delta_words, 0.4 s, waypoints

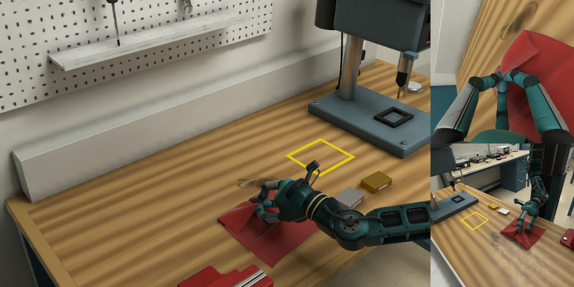R 103 711 845, -55 57 61, 39 82 -42, 0, tips 0 -5 153, 8 4 152, -8 5 151. Camera 760, -1 54 84, 100 1 0

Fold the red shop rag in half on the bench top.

R right 20 up 6 near 21 tipaway 1 tipleft 1 open 46t500534474i464479464m536479464
